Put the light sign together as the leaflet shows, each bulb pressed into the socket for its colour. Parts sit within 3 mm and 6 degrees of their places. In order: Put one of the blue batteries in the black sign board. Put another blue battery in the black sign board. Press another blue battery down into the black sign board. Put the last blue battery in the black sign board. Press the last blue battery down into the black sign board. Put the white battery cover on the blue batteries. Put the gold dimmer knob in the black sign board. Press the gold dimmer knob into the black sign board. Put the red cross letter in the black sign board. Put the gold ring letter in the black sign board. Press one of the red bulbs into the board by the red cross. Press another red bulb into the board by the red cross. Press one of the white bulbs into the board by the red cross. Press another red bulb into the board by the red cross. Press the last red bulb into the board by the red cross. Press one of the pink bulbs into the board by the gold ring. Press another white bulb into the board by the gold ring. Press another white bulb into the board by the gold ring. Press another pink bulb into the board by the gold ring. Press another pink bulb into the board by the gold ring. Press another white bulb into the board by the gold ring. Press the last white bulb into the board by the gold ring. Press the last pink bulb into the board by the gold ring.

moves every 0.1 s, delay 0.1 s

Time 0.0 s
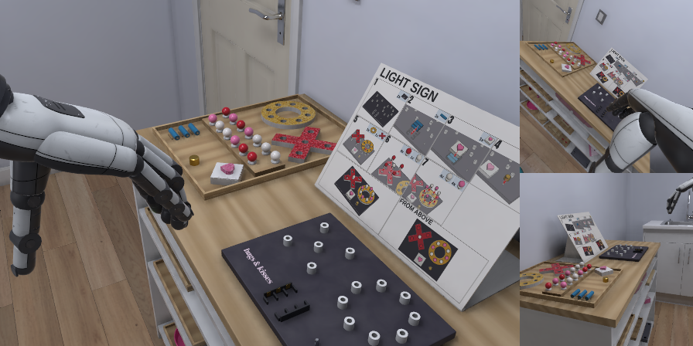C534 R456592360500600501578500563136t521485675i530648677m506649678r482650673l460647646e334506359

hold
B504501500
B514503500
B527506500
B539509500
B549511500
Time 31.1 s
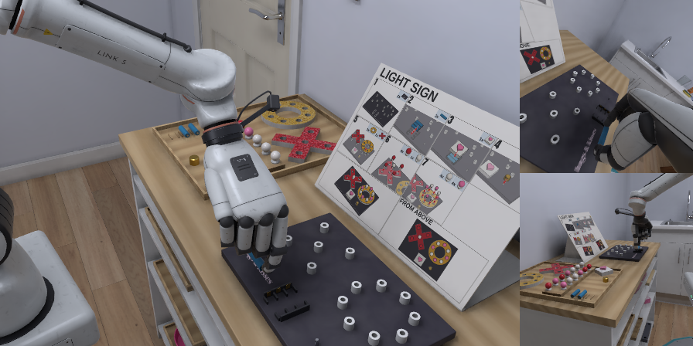C534 R502642403500600501550501413027t521533677i521599678m509563591r486560581l469558574e393533399

R512505469
R509506478
R506505485
R503502493
hold
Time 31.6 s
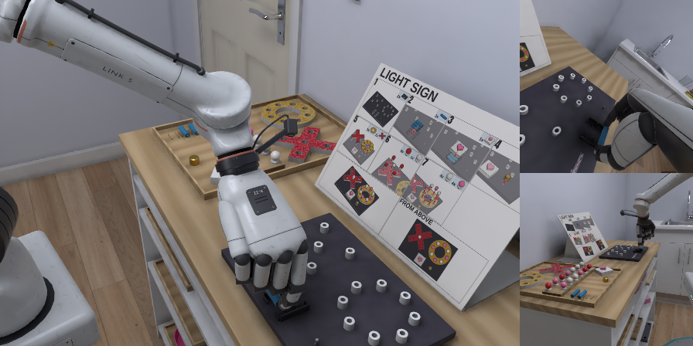C534 R507645389500600501549501413027t521533677i521599678m509563591r486560581l469558574e396534399

hold
hold
hold
R500500500
R500500501
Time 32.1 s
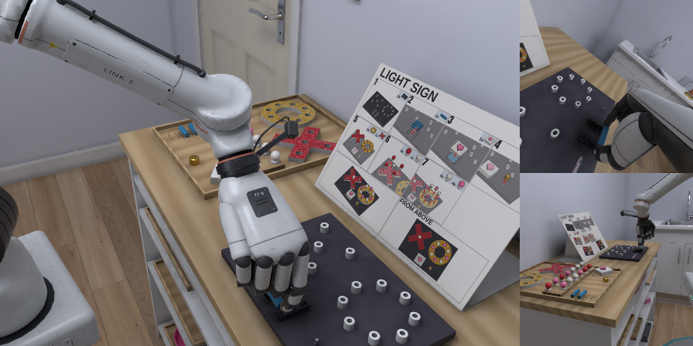C534 R508645388501600501549500413027t521533677i521599678m509563591r486560581l469558574e397534399

hold
Rt499508498i501494499
hold
hold
R500500500
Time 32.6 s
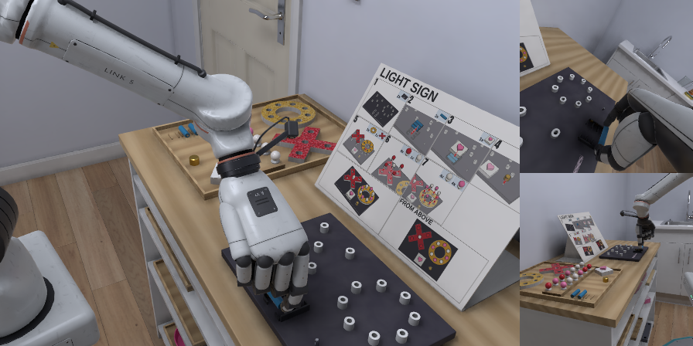C534 R508645388501600500549500413026t520534676i521600678m509563591r486560581l469558574e397534399

R501501499
R502502498500499500500
R502503498
R501503499
Rt502507499
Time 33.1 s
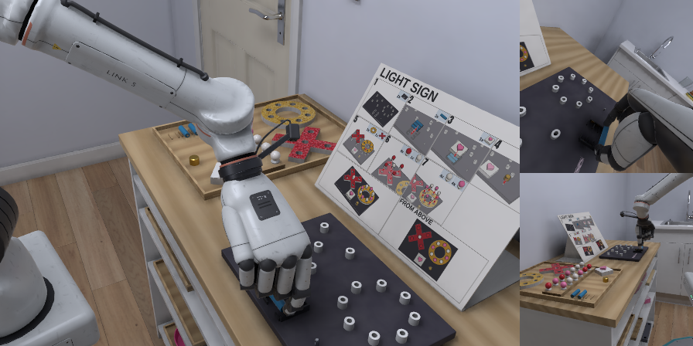C534 R509646388501600501550500413026t520534676i521600678m509563591r486560581l469558574e398534399

R500501500
R500501500
R500501500
R499501499
R499502499
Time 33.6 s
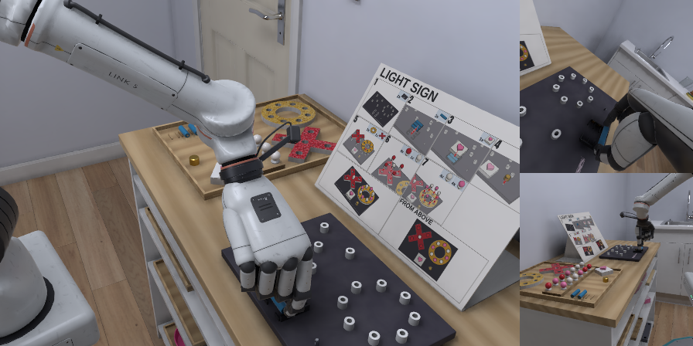C534 R509647388501600500550500413026t521534676i521600678m509563591r486560581l469558574e399534399

R500501500
R500502500
R499499500
hold
R500499500
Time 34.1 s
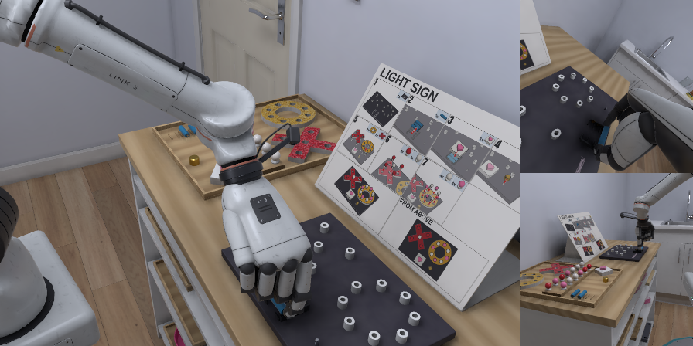C534 R509647388501600500550500413026t521534676i521600678m509563591r486560581l469558574e399534399

hold
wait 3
R499499501
hold
hold
hold
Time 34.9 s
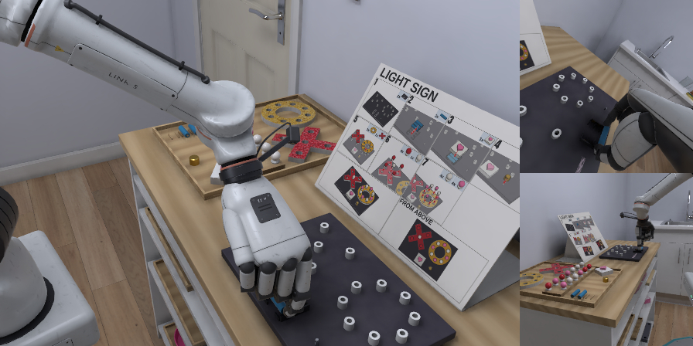C534 R509647388501600500550500413026t521534676i521600678m509563591r486560581l469558574e399534399

R500501500
hold
R499501500
R499501499
R499501499
R499501500
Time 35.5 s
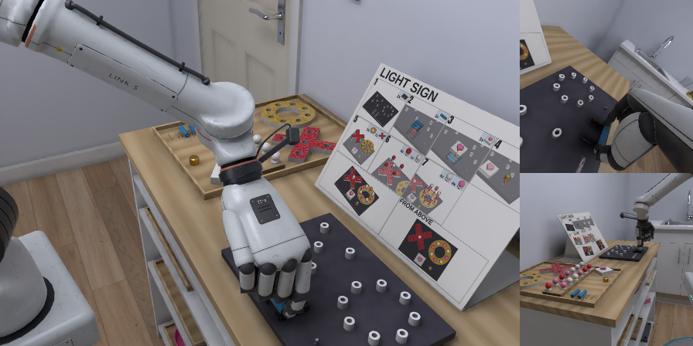C534 R509648388501600500550500413026t521534676i521600678m509563591r486560581l469558574e399534399

hold
R500501500
R500501500
R500501500
R500499500
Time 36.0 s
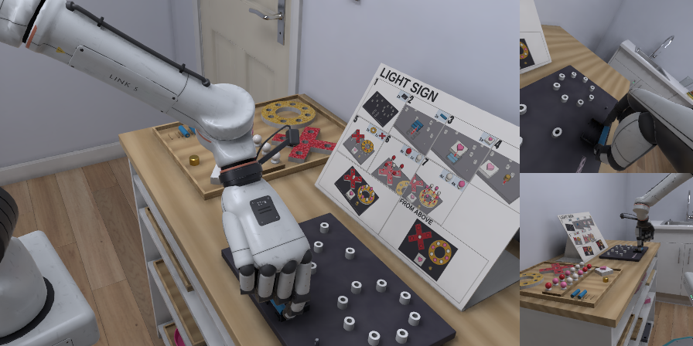C534 R509649388501600501550500413026t521534676i521600678m509563591r486560581l469558574e399534400

hold
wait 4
Rt500504499i500496499
Rt500501500i500499500
Rt500499500i500501500
Rt500498500i500502500
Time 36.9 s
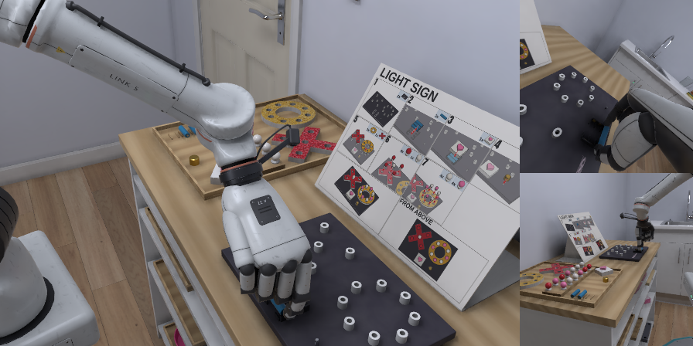C534 R509648388501600501550500413027t521533677i521600678m509563591r486560581l469558574e399534400

Rt500498500i500502500
hold
Rt500499500
hold
hold
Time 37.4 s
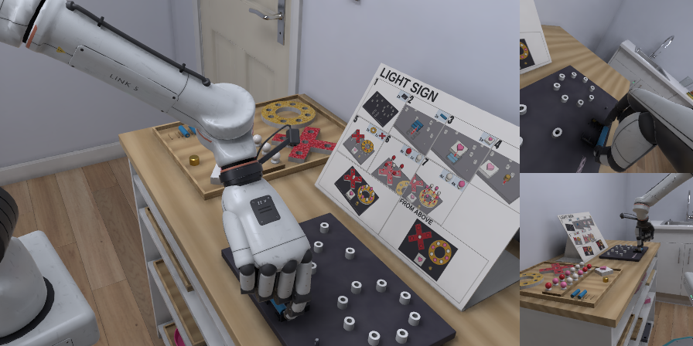C534 R509649388501600500550500413031t521531677i521602678m509563591r486560581l469558574e399534400

R499497500m500500501r500500501l500500501
R499493500m500499507r500499502l500499502
R500490500m500500508r500496505l501496505
R500489502m500500508r500495506l501498507
R501487505m500499507r500499508
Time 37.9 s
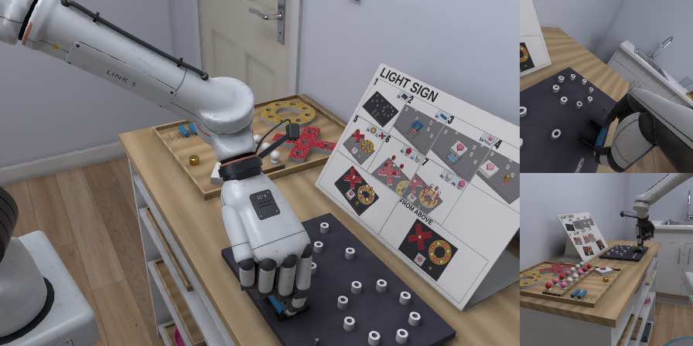C534 R509646388501600500550500413031t521531677i521603678m509563598r486557585l470555578e398534399

R500487508l500501504
R500489510t501499500m500500503r500502504
R499493509m500500502l500500502
Rr500500502
hold
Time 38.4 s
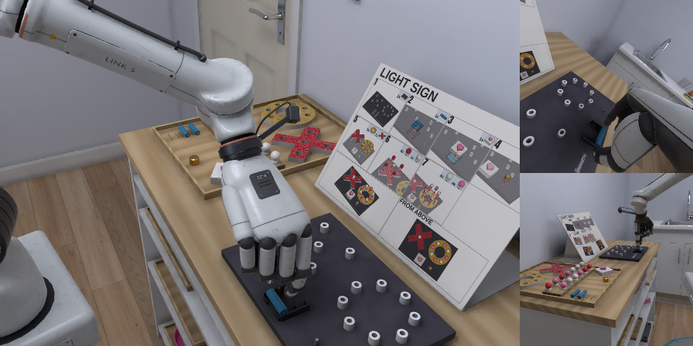C534 R509640392501600500550500413031t521530677i521603678m509561605r486557593l470556584e396534399

hold
hold
hold
hold
hold
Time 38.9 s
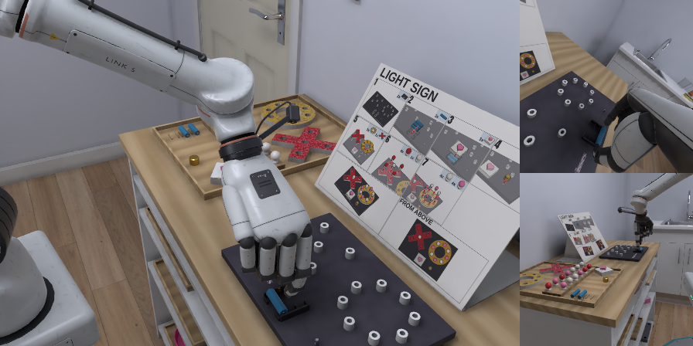C534 R509640392501600500550500413031t521530677i521603678m509561605r486557594l469556584e396534399

hold
hold
hold
hold
hold
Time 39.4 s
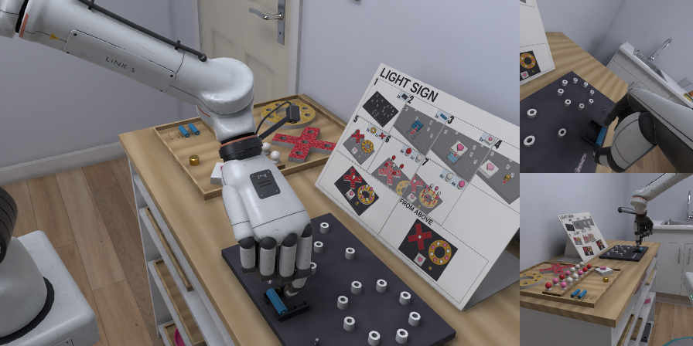C534 R509640392501600500550500413031t521530677i521603678m509561605r486557594l469556584e396534399

hold
hold
hold
hold
hold
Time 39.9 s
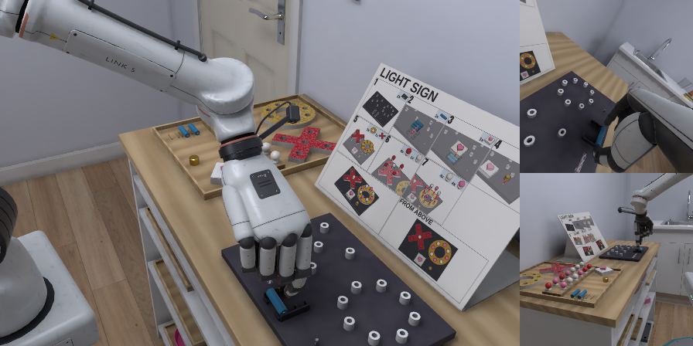C534 R509640392501600500550500413031t521530677i521603678m509561605r486557594l469556584e396534399

hold
hold
hold
hold
R499500498t500501500i500499500
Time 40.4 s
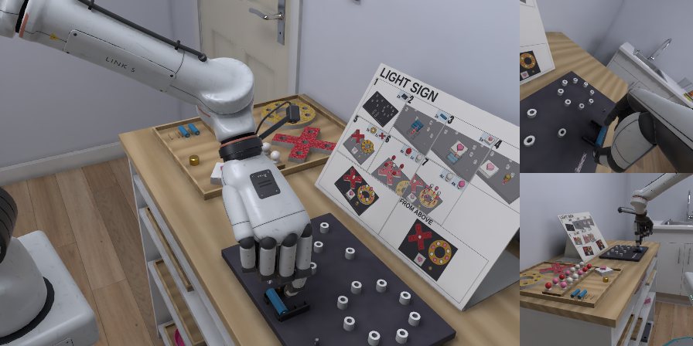C534 R509640392501600500550500413031t521530677i521603678m509561605r486557594l469556584e396534399

R499502496t500505500i500495500
R499503494
R498504492t500504500i500495500
R498504492t500504500i500495500
R498504493i500495500
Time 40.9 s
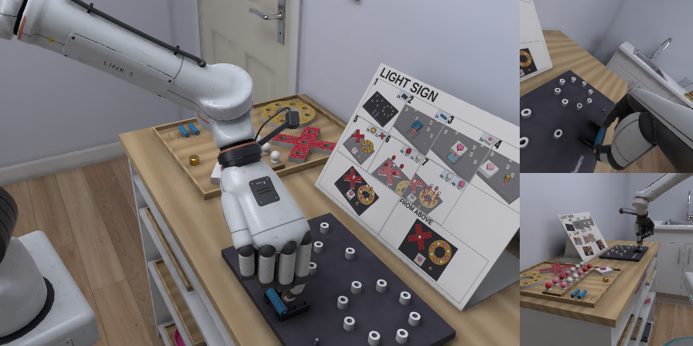C534 R508642389501600501550500413023t522535677i522598678m509561605r486557594l470556584e396534399

R499503495t500504500i500495500
R499501497t500504500i500495500
Rt500504500i500495500
Rt499504500i500495500
R500500500t499504500i500494500
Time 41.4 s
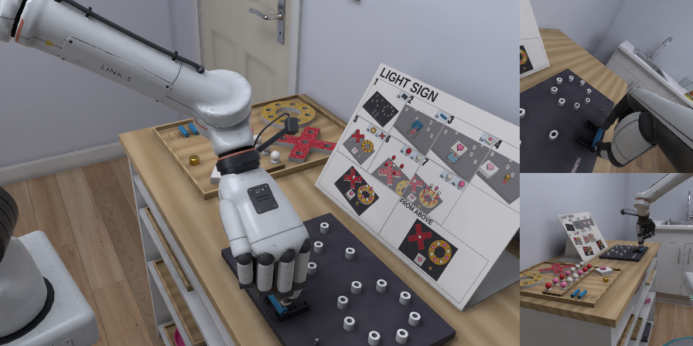C534 R508643388501600501550500413013t522541677i522590678m509561605r486557594l470556584e396534399

Rt499504500i500494500
Rt500504500i500494500
Rt500504500i501494500
R499501499t500504500i501494500
R499502499t500505500i501494500
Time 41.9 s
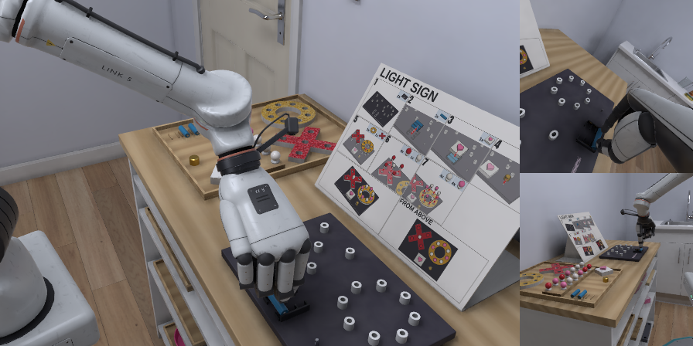C534 R508643388501600500550500413003t521547677i523581679m509561605r486557594l470556584e396534399

Rt500505500i501494500
R500502500t500505500
R499502500t500505500
R499502500t500505500
R500502500t500505500i500499500
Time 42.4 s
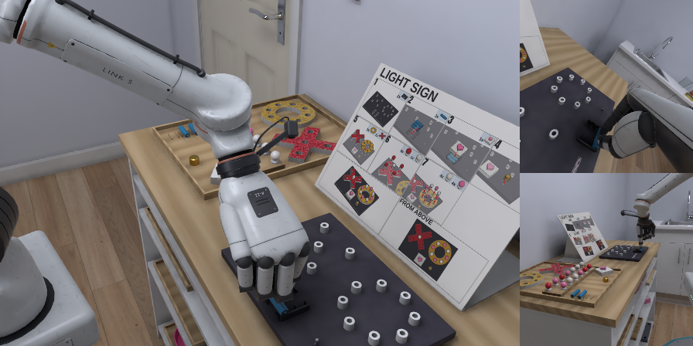C534 R508645387501600500550500413000t521555677i524574679m509561605r486557594l470556584e396534399

R500502500t500502499i500497499
R500502500t501505498i501493498m500500498r500500498l501500499
Rt501507498i501493498m500500496r500500497l501500498
R499502500t501513496i502489496m500499495r500500496l501500496
R499502500t501514496i502488496m500500495r500500496
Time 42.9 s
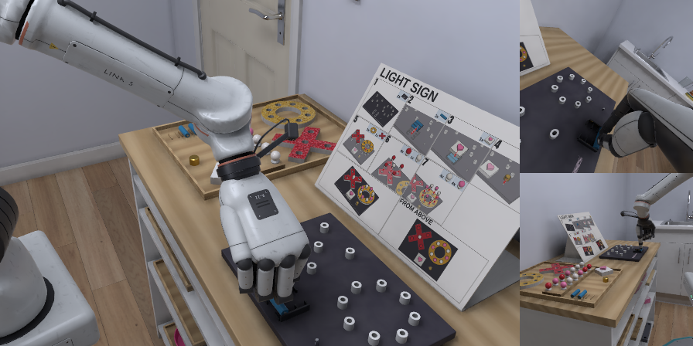C534 R508646388501600501550500413000t521556677i524572678m509561602r486557592l470556583e397534399

R500503499t501512496i502489496m500500495r500500496l501501496
R500503499t501513496i502488496m500500496r500500496l501501497
R500503500t501505499i500498499m500500496r500501496l500501497
R500504500m500501499r499502498l499500499
Rm500501502r499501501l500500502
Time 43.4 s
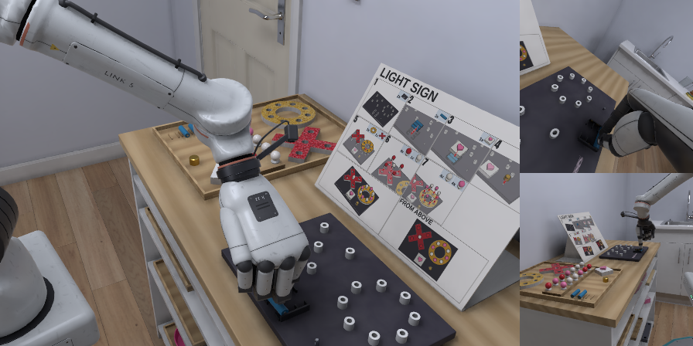C534 R508647388501600501550500413000t521555677i524571678m509561595r486557585l470557577e397534399

R499504499t500505499i499500500m500500505r500500504l500499504
Rm500500506r500499505l501499504
Ri500501500l500499503
Rm500500503r500500503l500500502
Rt500503499i500501500m500500502l500500502
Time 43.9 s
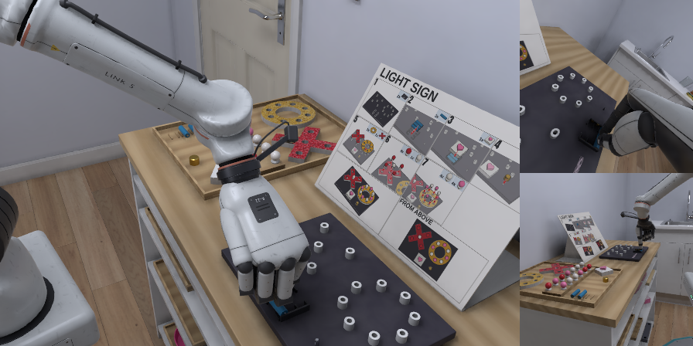C534 R508647388501600501550500413000t521555677i524572678m509562602r486557590l469556582e397534399

Rm500500502r500500502l501500502
R499504499m500500502
Rt500505499i500499500
R499505500
hold
R499506499t501510497i501494498m500500497r500500498l500500498
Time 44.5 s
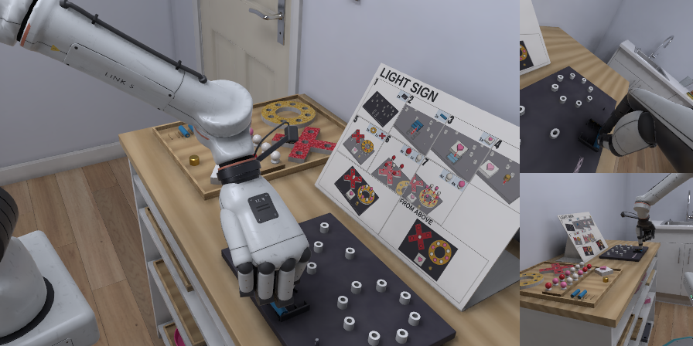C534 R508647388501600501550500413000t521555677i524573678m509562605r486557593l470556584e398534399

Rt501509497i501494498m500500496r500500496l500500497
R498507499t501508498i501495499m500500496l500500497
Rt501503499i500501500m500500499r500500499l500500499
Rt501509497i501495498m500500501r500500501l501500501
Rt502514495i502487495m500500497r500501498l501501498
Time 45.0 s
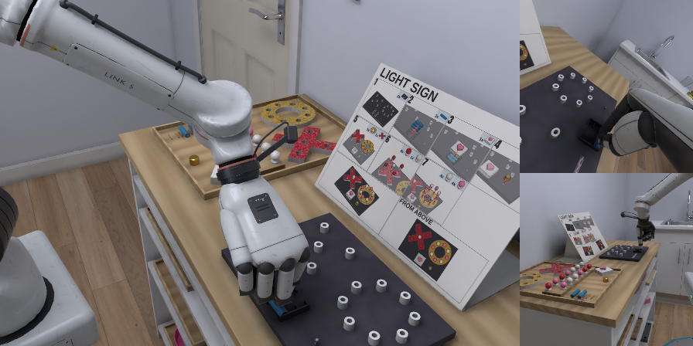C534 R508647388501600501550500413000t521556677i524574678m509562601r486557589l470556581e398534399

Rt502515495m500500496r500500496l501501496
Rm500500496r500500496
Rm500500496r500501496l500501497
Rm500500496r500501496l500501497
Rm500500496r500501496l500501497
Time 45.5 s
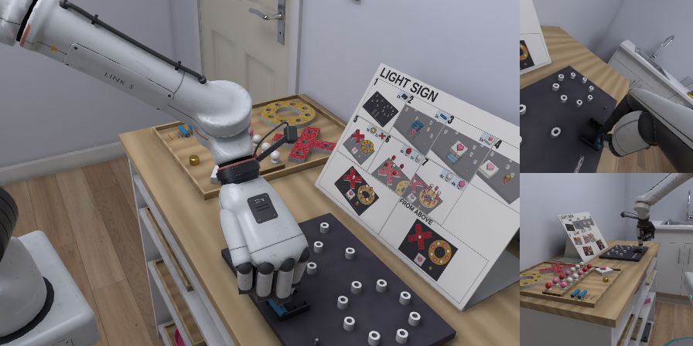C534 R508647388501600501550500413000t521557677i524573678m509562596r486558585l470557577e398534399

Rm500500496r499501497l500501497
R499502499t502512496i502490496
R499493500t501500499i500503500m500500503r500499503l501499502
R497485507t500483500i498519501m500500509r500498509l501498505
R492482523t501477501i498525501m500500509r500499508l501498509
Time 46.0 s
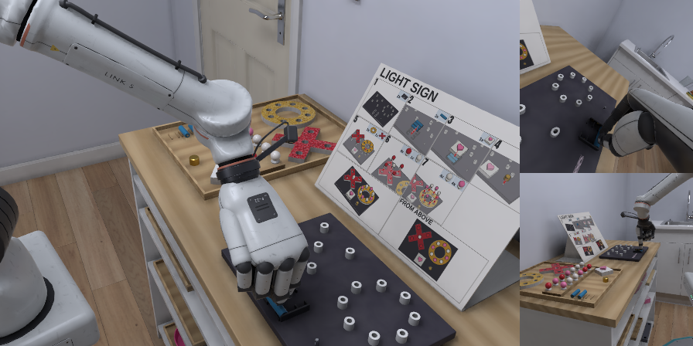C534 R508646388501600501550500413000t521557676i524574678m509562592r486558582l469558574e397534399

R487486536t500478500i498522500
R485492542t500488500i499512499m500500503r500500503l500499505
R484495544i499505499m500500503r500500503
R484498544m499500503r500500503
R484499543501499502500m499500503r500500502
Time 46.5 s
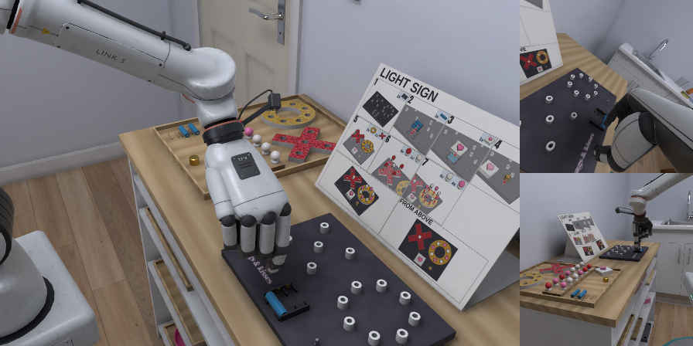C534 R501640406502600500550499413028t521532677i522601678m509562602r486557592l470555584e392533399

R485500545
R486500545
R486500544
R486500544
R487500545
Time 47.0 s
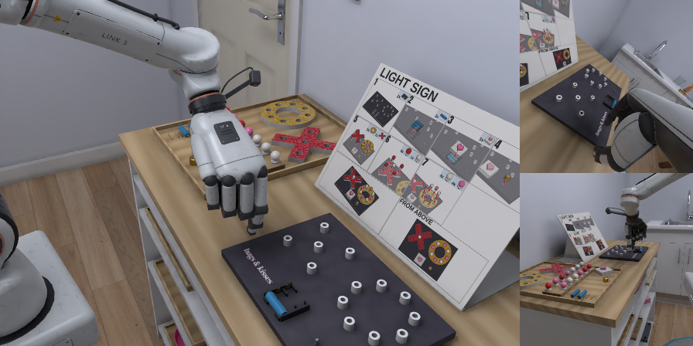C534 R493639430501600499550498414029t521531677i521602678m509562605r486557593l470555584e395534402

R487500546
R486501545
R485501544
R486501545
R485501546
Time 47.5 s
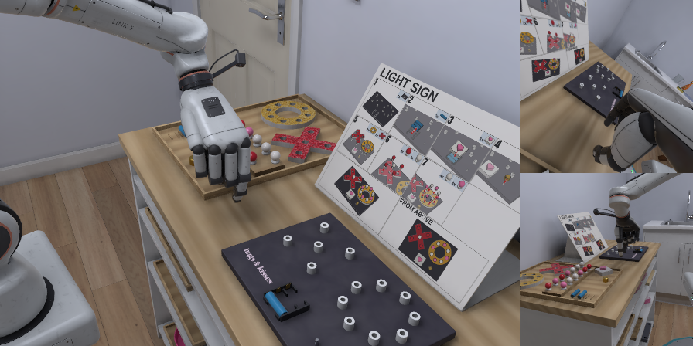C534 R485639454501600499550499413029t521531677i521602678m509562605r486557593l470555584e401535411

R484501545
R483500544
R484500544
R485500544
R485501544
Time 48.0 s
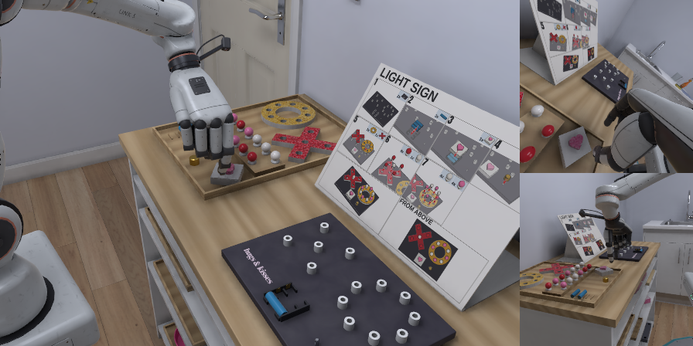C534 R476640479501600499550499413029t521531677i521602678m509562605r486557593l470555584e405539424

R484501544
R484502543
R483502543
R483503543
R483503543
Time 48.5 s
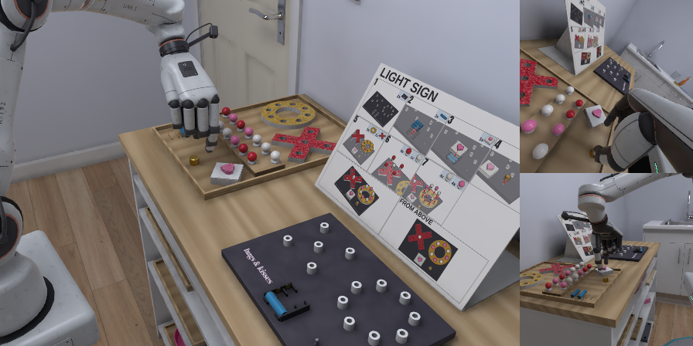C534 R467641503501600499550499413029t521531677i521602678m509562605r486557593l470555584e408546440

R483504543
R483505542
R482506540
R483508538
R486512533
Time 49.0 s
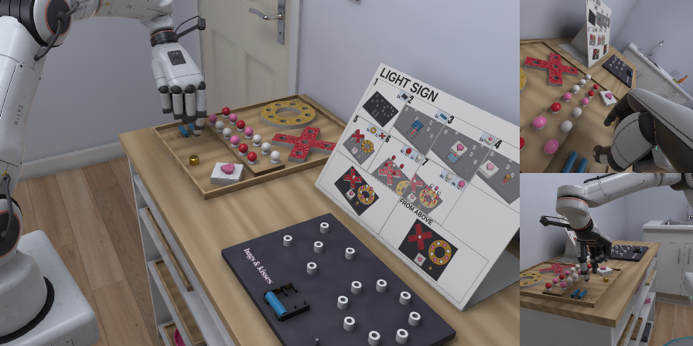C534 R457643526501600499550499413029t521531677i521602678m509562605r486557593l470555584e407558457

R489513525
R491511518
R494507510
hold
R500499500
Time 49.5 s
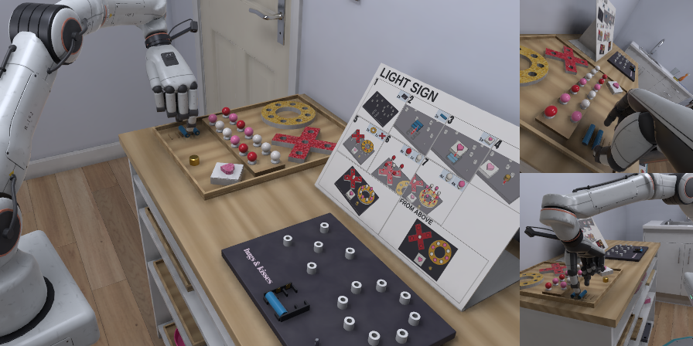C534 R451649539501600499550499413029t521531677i521602678m509562605r486557593l470555584e406569467

hold
hold
hold
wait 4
R499501498
R499503499
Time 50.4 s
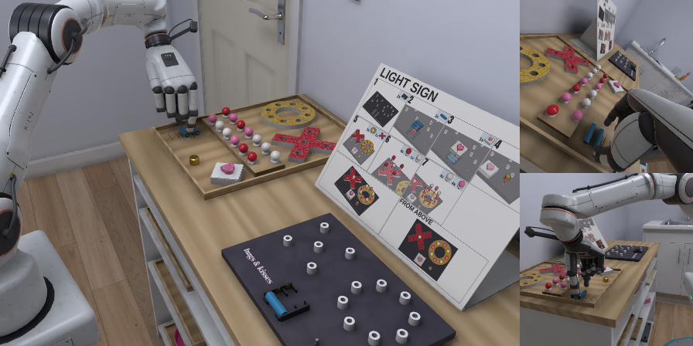C534 R451649539500600500550500414029t521531677i521602678m509562605r486557593l470555584e406569467

R499504499
R499504499
R499503498
R500502498
R500501498
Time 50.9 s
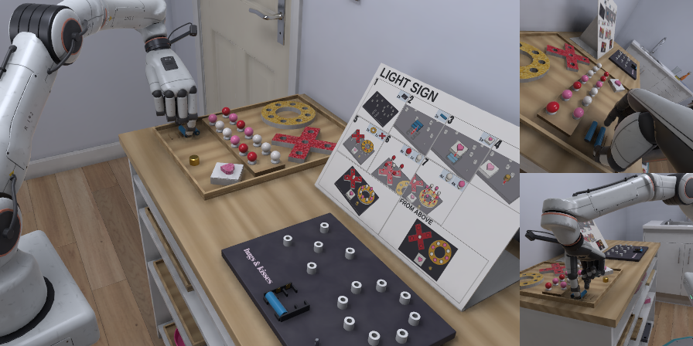C534 R450652539500600500550500414029t521531677i521602678m509562605r486557593l470555584e406569467

R500501499
R500501499
R500501499
R500502498
hold
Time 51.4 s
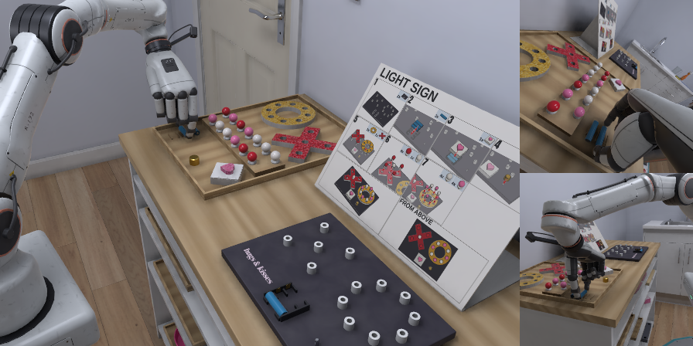C534 R451653539500600500550500414029t521531677i521602678m509562605r486557593l470555584e406570468

R500500498
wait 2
R500499499t500502500i500499500
Rt500505500i500496500
Rt500505500
Rt500501500i499500500
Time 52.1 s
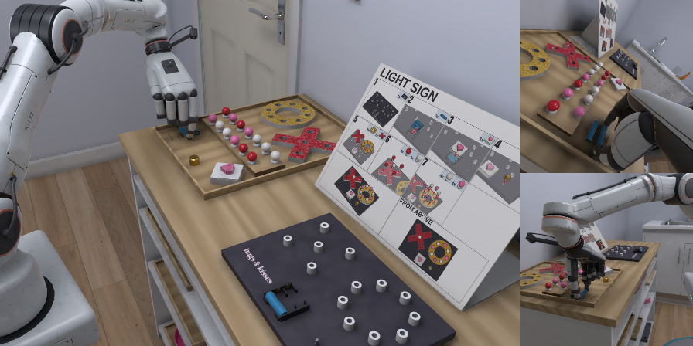C534 R451654539500600500550500414027t521533677i521601678m508562605r486557593l470555584e406570468

Rt500503499i500497499m500500499r500500499
Rt501506499i501494499m500500495r500500496l501501496
Rt500506499
Rm500500495r500500496l501501496
Ri500494499m500500496r500500496l500501497
Rm500500496r500501496l500501497
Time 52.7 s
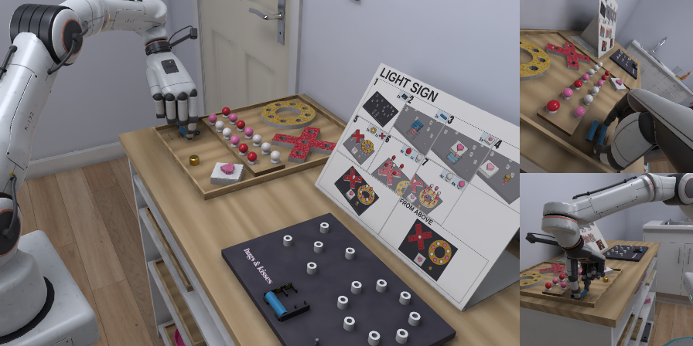C534 R451654539500600500550500414026t521534677i522601678m509562600r486557589l470556580e406570468

Rm500500496r500501496l500501497
Rm500500496r500501496l500501497
hold
Rm500501497r500502498l500501498
R500497499
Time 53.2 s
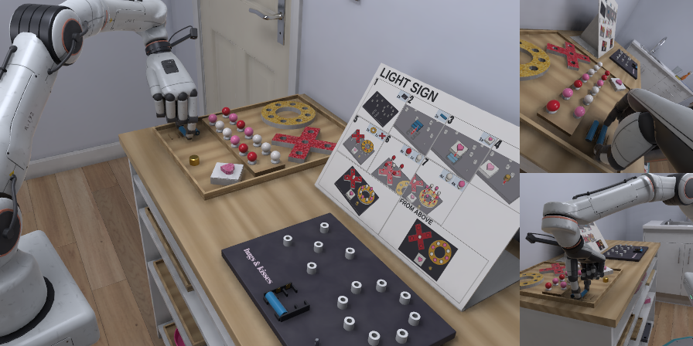C534 R451654539500600500550500414026t521534677i521600678m509562593r486558583l470558575e406570468

R500495499
R499493498
R499491498
R500489499
R500488499
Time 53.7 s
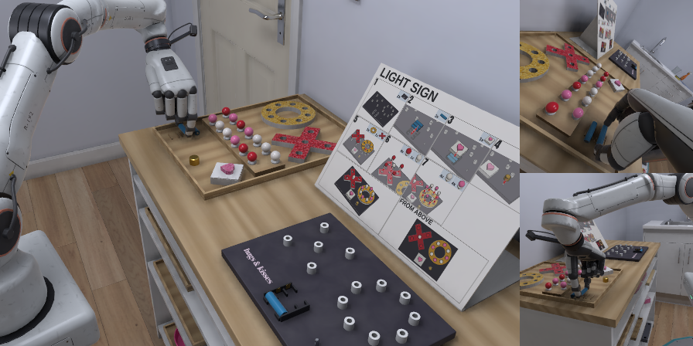C534 R450651539500600500550500414026t521534677i521600678m509563591r486560582l469559574e406569467

R500491498
hold
hold
hold
hold
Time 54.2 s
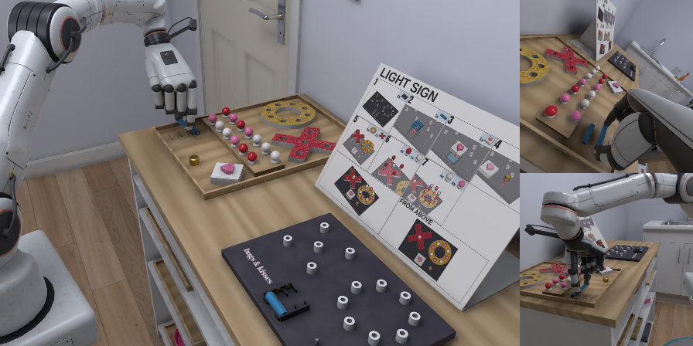C534 R451648539500600500550500414026t521534677i521600678m509563591r486560582l469559574e406568467

R502493492
R506488484
R512484474
R516484466
R517488461
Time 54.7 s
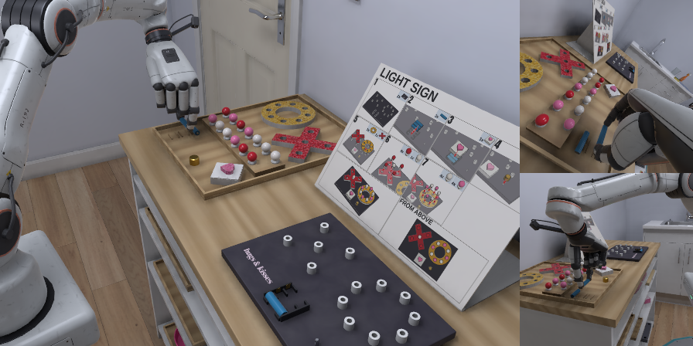C534 R454644533500600501550500414026t521534677i521600678m509563591r486560582l469559574e407562461

R517493458
R517496457
R517496456
R516497457
R516497457
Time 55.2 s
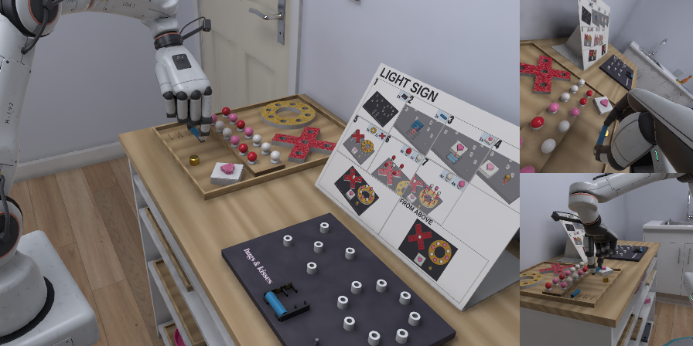C534 R463641511500600501551501414026t521534677i521600678m509563591r486560582l469559574e407549444

R516498457
R516498458
R518497457
R518497457
R517497457
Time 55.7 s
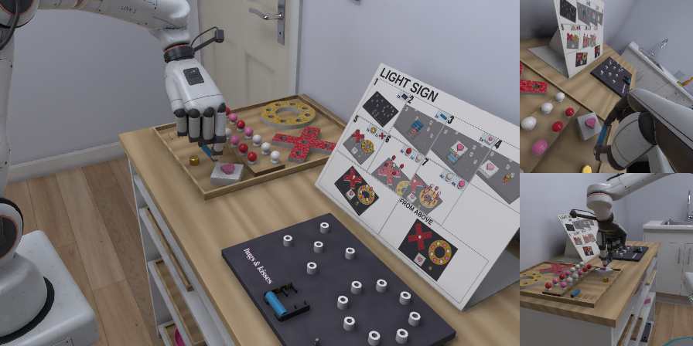C534 R473640488500600501551501414026t521534677i521600678m509563591r486560582l469559574e406541429

R516498458
R516499458499501499500
R516500457
R516499457
R516498456
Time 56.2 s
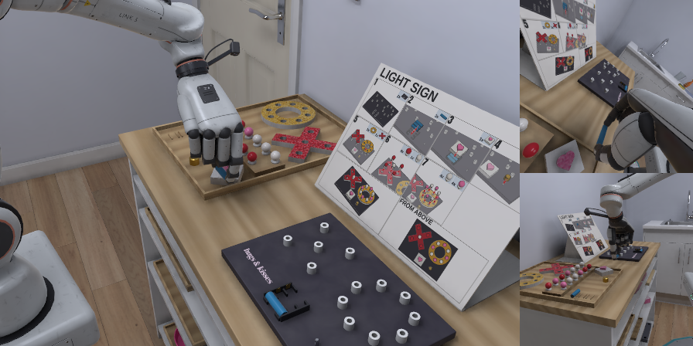C534 R482640466500600501550501413026t521534677i521600678m509563591r486560582l469559574e404536416

R516499457
R515500457
R515501456
R516501456
R517501457
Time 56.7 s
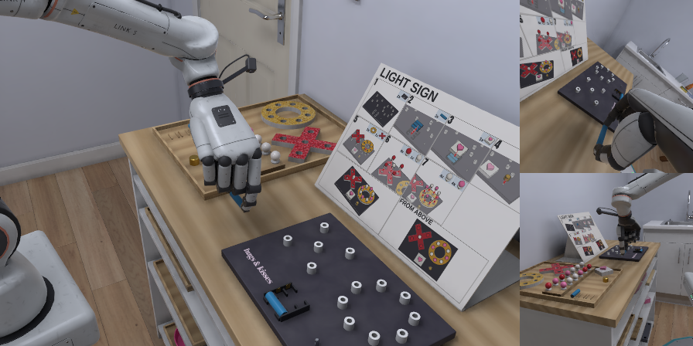C534 R491640442500600502550501413026t521534677i521600678m509563591r486560582l469559574e399534406

R517501457
R517501457
R516501456498501499500
R515501457
R515502458
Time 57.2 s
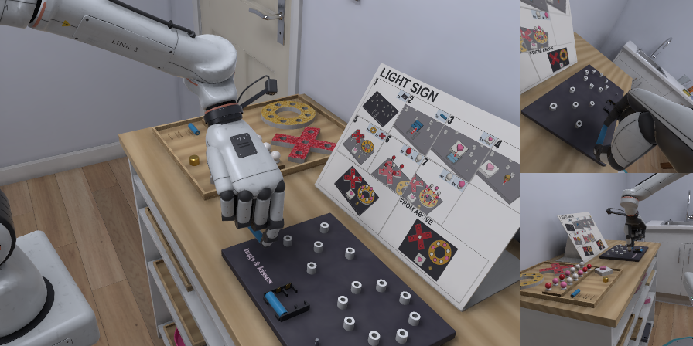C534 R501641419500600501550501413026t521534677i521600678m509563591r486560582l469559574e397534402

R515503457
R515504460
R515505465
R514506469
R510506477
